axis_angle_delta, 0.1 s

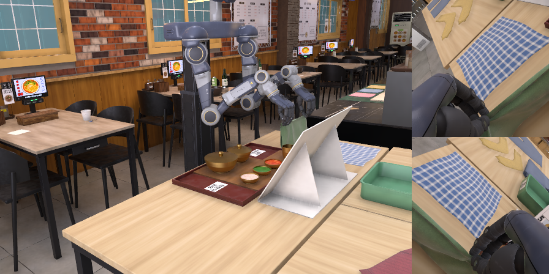R 441 -7 129, 0 0 -100, 99 15 0, 0, tips 16 44 122, 22 54 125, 4 51 125, -13 47 122, -27 49 109. L 439 190 128, 0 -1 -100, -99 13 0, 0, tips 17 -47 121, 20 -59 126, 4 -52 123, -13 -50 121, -27 -52 109. Base. Camera 1225 -1452 547, -64 72 -28, 75 66 -4

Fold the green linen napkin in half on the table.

right position: -1.3 -0.1 -0.6; rotation: 0.30 -0.95 0.09 0.3; thumb: 0.3 2.0 -1.0; index: -0.2 -1.6 -0.7; middle: 0.1 -0.6 -0.3; ring: 0.0 0.0 0.0; little: 0.0 0.0 0.0
left position: -1.3 0.1 -0.6; rotation: 0.33 -0.94 0.06 0.4; thumb: 0.1 -1.8 -0.9; index: -0.1 1.8 -0.7; middle: 0.0 0.3 -0.1; ring: 0.0 0.0 0.0; little: 0.0 0.0 0.0
base: 0.0 0.0 0.0
